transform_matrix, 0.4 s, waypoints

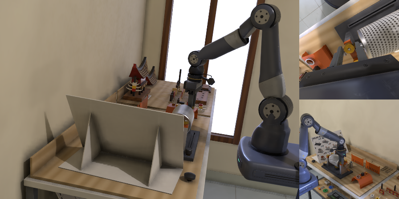R 401 -148 164, 0 0 -100, 22 98 0, 35. Base. Camera 350 1411 634, 15 -95 -28, -98 -18 9
matrix: -0.976 0.216 0.003 0.401 0.216 0.976 0.001 -0.148 -0.003 0.002 -1.000 0.164; gripper: 0.035
base: 0.000 0.000 0.000

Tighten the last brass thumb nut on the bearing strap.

matrix: -0.861 -0.508 0.007 0.401 -0.509 0.861 -0.007 -0.147 -0.002 -0.009 -1.000 0.163
